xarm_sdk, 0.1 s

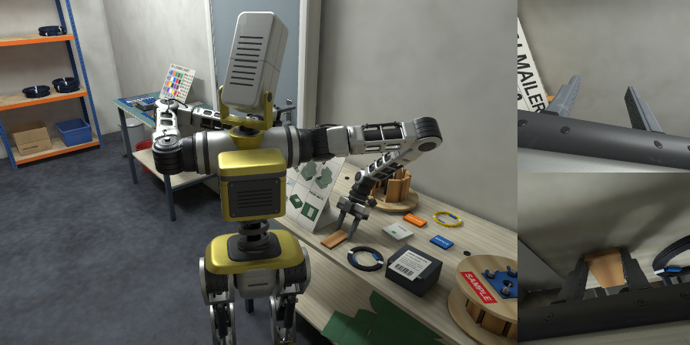R 101 -345 817, -25 40 -88, -85 -53 0, 45. L 406 -205 1169, 50 -87 0, -25 -15 96, 62. Base. Camera -932 86 1620, 88 -11 -46, -13 -99 -2
right.set_servo_cartesian([101.2, -344.9, 816.7, 179.9, 28.1, -58.0])
right.set_gripper_position(348)
left.set_servo_cartesian([405.8, -204.8, 1168.9, 90.0, -17.0, 30.0])
left.set_gripper_position(482)
base.move(0.0, 0.0, 0.0)

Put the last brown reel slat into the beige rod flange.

right.set_servo_cartesian([102.5, -347.6, 822.7, 180.0, 28.1, -58.0])
right.set_gripper_position(271)
